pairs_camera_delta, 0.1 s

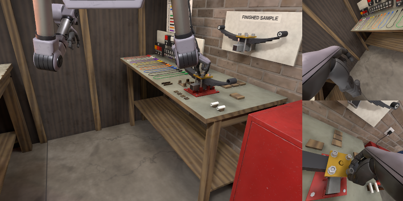R 309 -160 1229, 0 90 44, 100 2 -4, 5, tips 13 32 124, 22 61 125, 5 44 63, -12 42 56, -27 39 51. L -449 -308 1188, 0 91 42, 0 42 -91, 38, tips 15 -10 115, 24 -82 117, 5 -43 74, -11 -40 66, -27 -38 59. Base. Camera 1353, -1 -91 -41

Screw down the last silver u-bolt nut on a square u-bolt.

R: position x=+2 y=+1 z=+0 rotation rx=-0.6 ry=-26.3 rz=-12.3 grip=+1 thumb thumb_x=+1 thumb_y=+0 thumb_z=+0 index index_x=+0 index_y=+0 index_z=-1 middle middle_x=+0 middle_y=+0 middle_z=+0 ring ring_x=+0 ring_y=+0 ring_z=+0 little little_x=+0 little_y=+0 little_z=+0 | L: position x=+0 y=+1 z=-1 rotation rx=-0.1 ry=+0.0 rz=+0.0 grip=-1 thumb thumb_x=+0 thumb_y=+0 thumb_z=+0 index index_x=+0 index_y=+0 index_z=+0 middle middle_x=+0 middle_y=+0 middle_z=+0 ring ring_x=+0 ring_y=+0 ring_z=+0 little little_x=+0 little_y=+0 little_z=+0 | base forward=+0 left=+0 turn_left=+0.0
